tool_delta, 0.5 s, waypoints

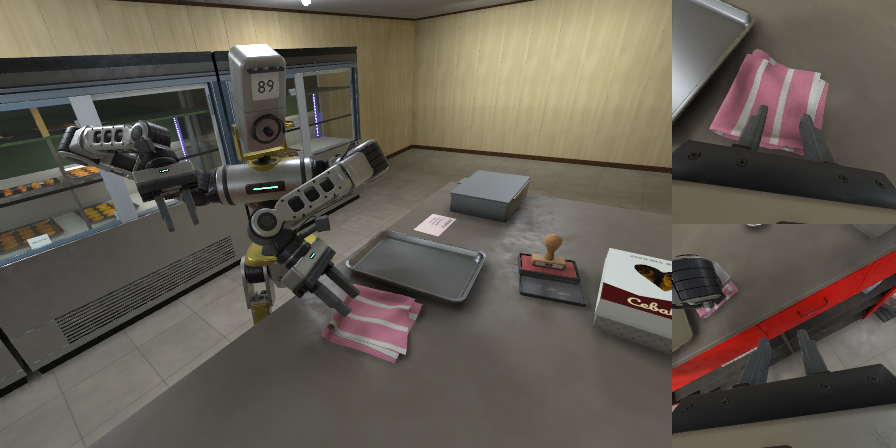R -332 255 579, 38 71 -59, -84 0 -54, 36. L -10 398 476, 69 67 -26, -36 1 -93, 42. Camera 445, -4 44 90, 100 8 0

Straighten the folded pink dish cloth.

R500500500 L464520494501500498500
